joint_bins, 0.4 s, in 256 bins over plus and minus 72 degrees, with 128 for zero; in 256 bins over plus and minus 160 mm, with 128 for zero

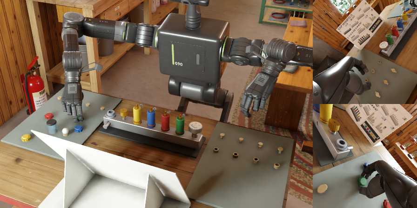R joints 125 69 -117 106 91 -49 11, 529 -304 24, 0 0 -100, 89 45 0, 28, tips 15 24 125, 24 67 126, 7 67 126, -10 40 66, -22 39 59. L joints 151 80 -114 115 101 -75 14, 439 335 163, 0 0 -100, -93 38 0, 29, tips 15 -25 124, 23 -68 125, 6 -69 125, -10 -40 66, -22 -39 60. Torso joints 181. Base. Camera 1540 442 896, -77 -32 -56, -38 92 0

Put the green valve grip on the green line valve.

129 128 129 128 129 126 128 28 130 144 123 127 119 126 127 122 125 128 128 125 129 128 126 128 128 128 128 128 128 128 76 128 128 128 128 128 128 128 128 128 128 128 128 128 128 128 128 128 128 128
